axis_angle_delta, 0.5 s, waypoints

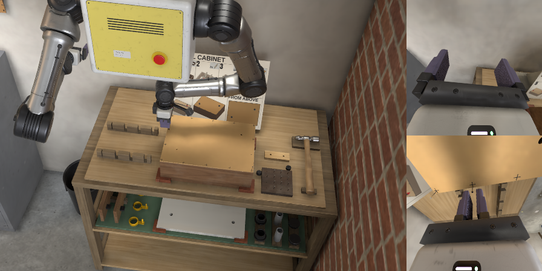R 126 -40 160, 0 0 -100, -100 0 0, 12. L 248 342 392, 97 5 -22, 3 -100 -8, 94. Base. Camera -1106 -267 1416, 69 4 -73, 11 -99 5

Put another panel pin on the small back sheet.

right position: -1.5 -7.3 2.2; rotation: 0.00 0.00 -1.00 12.7
left position: 0.0 0.0 0.0
base: 0.0 0.0 0.0
